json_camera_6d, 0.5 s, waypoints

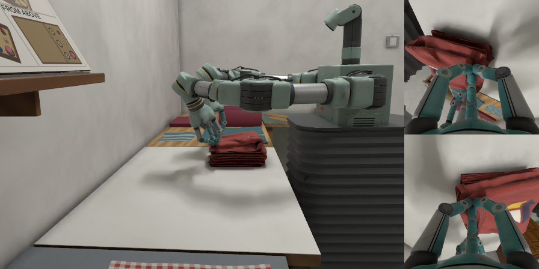R 56 -2 1389, 15 98 10, 78 -6 -62, 2, tips 0 -7 147, 9 6 147, -8 7 148. L 45 25 1259, 42 80 43, -73 58 -36, 0, tips 0 9 143, 6 -1 143, -9 -5 144. Base. Camera 368, -2 -98 -20
{"right": {"position": [0.056, -0.002, 1.389], "rotation": [0.608, -0.168, 0.776, 0.779, -0.057, -0.624], "gripper": 0.002, "thumb": [0.000, -0.007, 0.147], "index": [0.009, 0.006, 0.147], "middle": [-0.008, 0.007, 0.148]}, "left": {"position": [0.045, 0.025, 1.259], "rotation": [0.537, 0.157, -0.829, -0.730, 0.579, -0.363], "gripper": 0.000, "thumb": [0.000, 0.009, 0.143], "index": [0.006, -0.001, 0.143], "middle": [-0.009, -0.005, 0.144]}, "base": [0.000, 0.000, 0.000]}

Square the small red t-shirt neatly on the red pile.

{"right": {"position": [0.051, -0.003, 1.390], "rotation": [0.607, -0.169, 0.776, 0.780, -0.056, -0.623], "gripper": 0.028, "thumb": [0.000, 0.017, 0.131], "index": [-0.019, -0.011, 0.124], "middle": [0.024, -0.013, 0.122]}, "left": {"position": [0.040, 0.024, 1.258], "rotation": [0.536, 0.152, -0.830, -0.729, 0.579, -0.365], "gripper": 0.009, "thumb": [0.000, -0.006, 0.134], "index": [-0.014, 0.008, 0.128], "middle": [0.014, 0.008, 0.127]}, "base": [0.000, 0.000, 0.000]}
